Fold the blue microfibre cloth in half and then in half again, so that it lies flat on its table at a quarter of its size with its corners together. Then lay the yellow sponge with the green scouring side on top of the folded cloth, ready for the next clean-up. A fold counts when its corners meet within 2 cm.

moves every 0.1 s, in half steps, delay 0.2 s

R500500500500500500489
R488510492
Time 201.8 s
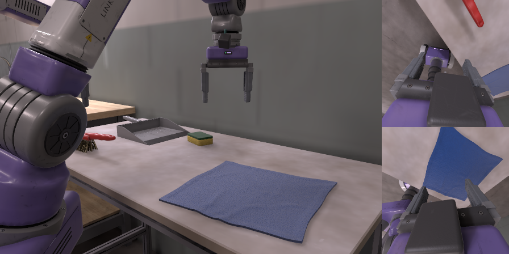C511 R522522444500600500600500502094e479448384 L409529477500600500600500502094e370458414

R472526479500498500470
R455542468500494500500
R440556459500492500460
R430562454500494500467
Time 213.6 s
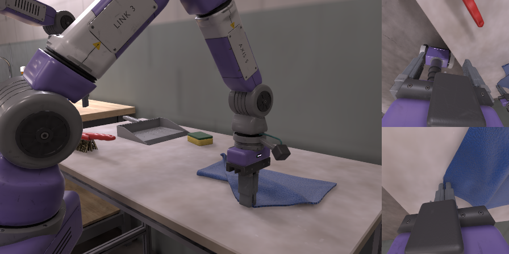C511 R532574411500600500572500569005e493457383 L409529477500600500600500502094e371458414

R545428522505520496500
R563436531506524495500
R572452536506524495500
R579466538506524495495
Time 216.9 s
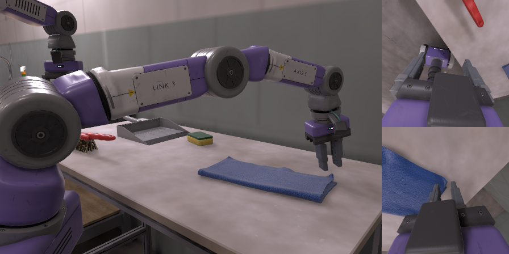C511 R591563443521597513597478506028e513501401 L409529477500600500600500502094e371458414

R479484460506542526516
R477502451506544526500
R477512451505544525500
R479528463505544525500
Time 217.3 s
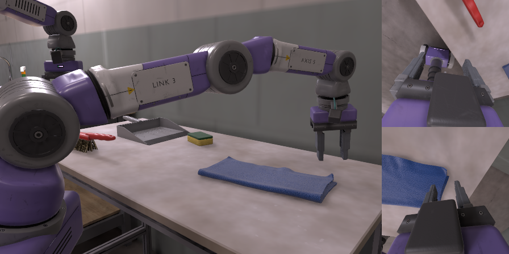C511 R588558435509599513596495473045e514498396 L409529477500600500600500502094e371458414

R486546478507542523500
R495550488504530515500
R499538496504516507500
R500520500503508503500
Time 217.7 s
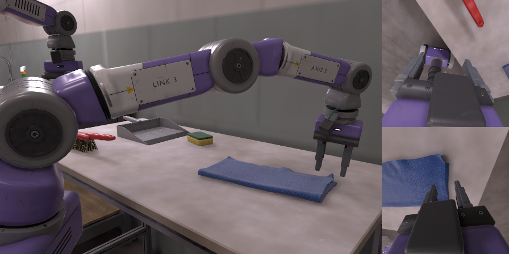C511 R585566429498599516584511446045e516501393 L409529477500600500600500502094e371458414

hold
hold
hold
R486516509498498501500
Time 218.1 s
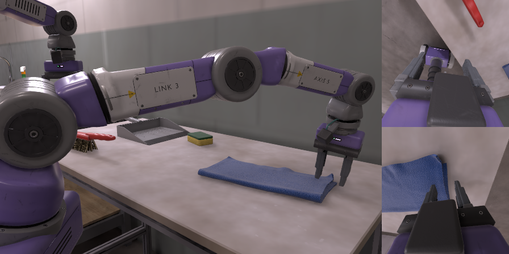C511 R585569429497598517581512443045e517503392 L409529477500600500600500502094e371458414

R476532515497498503500
R483530511
R495520504497500500485
R498510501
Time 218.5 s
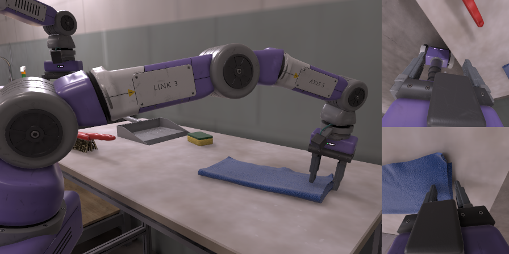C511 R581574431496599516582513444045e516502394 L409529477500600500600500502094e371458414

R497504503500500500490
R494504505500500500490
R491504508500500500490
R490504506500500500490
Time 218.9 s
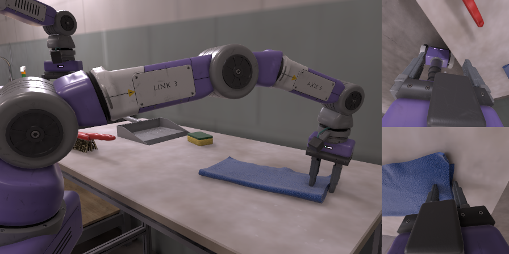C511 R581575432496599515582512444030e515501395 L409529477500600500600500502094e370458414

R490502506500500500490
R491504508500500500490
R492504506500500500490
R498502501500500500490
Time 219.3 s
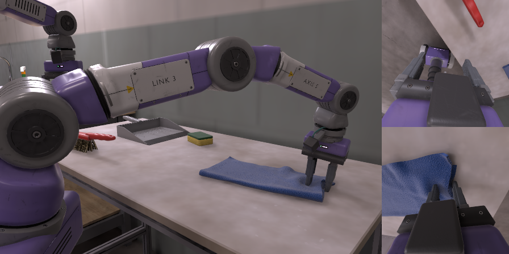C511 R578575433496599515582512444022e514498396 L409529477500600500600500502094e371458414

R500504500500500500490
R500504500500500500490
R502504499500500500494
R502506499500500500494
